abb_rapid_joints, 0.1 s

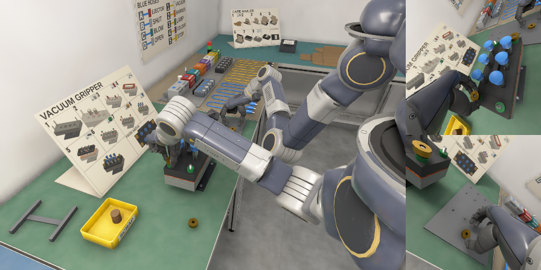R joints 12 28 52 88 13 -92 -68, 430 -461 854, 0 0 -100, 99 11 0, 37, tips 15 21 124, 24 73 125, 6 72 125, -10 41 66, -21 39 59. L joints -69 47 60 88 -20 -80 -37, 500 -76 934, 1 0 -100, -77 64 -1, 18, tips 14 -30 124, 24 -63 125, 6 -62 125, -10 -41 57, -21 -41 52. Torso joints 615. Base. Camera 194 401 1411, 32 -75 -57, -92 -40 0
T_ROB_R: MoveAbsJ [11.8,28.1,52.5,88.3,12.7,-92.1,-67.7], vmax, fine, tool0;
T_ROB_R: g_MoveTo 36.6;
T_ROB_R: Set_thumb [14.8,21.1,124.1];
T_ROB_R: Set_index [23.8,73.0,124.9];
T_ROB_R: Set_middle [6.2,72.4,125.0];
T_ROB_R: Set_ring [-9.7,40.6,66.1];
T_ROB_R: Set_little [-20.9,39.4,59.3];
T_ROB_L: MoveAbsJ [-69.0,47.3,60.2,88.0,-20.5,-79.6,-36.5], vmax, fine, tool0;
T_ROB_L: g_MoveTo 17.8;
T_ROB_L: Set_thumb [14.4,-29.8,124.0];
T_ROB_L: Set_index [23.7,-62.6,125.3];
T_ROB_L: Set_middle [6.3,-62.5,125.2];
T_ROB_L: Set_ring [-10.3,-41.4,56.5];
T_ROB_L: Set_little [-21.5,-40.6,51.6];
Set_torso [615.4];
Set_base [0.0,0.0,0.0];

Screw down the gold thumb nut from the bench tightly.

T_ROB_R: g_MoveTo 36.5;
T_ROB_R: Set_thumb [14.5,21.2,124.8];
T_ROB_R: Set_index [23.8,72.9,124.9];
T_ROB_R: Set_middle [6.3,72.5,124.9];
T_ROB_R: Set_little [-21.1,39.5,59.1];
T_ROB_L: MoveAbsJ [-69.1,47.3,60.2,87.9,-20.5,-79.7,-36.3], vmax, fine, tool0;
T_ROB_L: g_MoveTo 3.1;
T_ROB_L: Set_thumb [16.4,-43.8,120.0];
T_ROB_L: Set_index [22.7,-54.6,123.3];
T_ROB_L: Set_middle [6.3,-55.5,122.2];
T_ROB_L: Set_ring [-10.3,-42.4,55.5];
T_ROB_L: Set_little [-21.0,-40.6,51.5];
